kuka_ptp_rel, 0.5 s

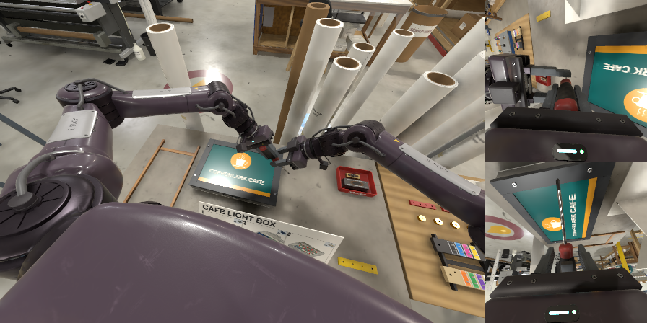R joints 71 34 -84 92 -51 12 51, 486 46 1111, -6 70 -71, -100 -8 0, 47. L joints 77 53 -90 105 -48 13 147, 484 64 1125, 6 -66 -75, -6 75 -66, 30. Torso joints 929. Base. Head 23 57. Camera 122 28 1626, 49 21 -84, 39 -92 0

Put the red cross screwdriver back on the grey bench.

R: PTP_REL {A1 -0.02, A2 0.04, A3 0.03, A4 0.08, A5 -0.08, A6 -0.02, A7 0.09}
R: GRIP(6.6)
L: GRIP(0.5)
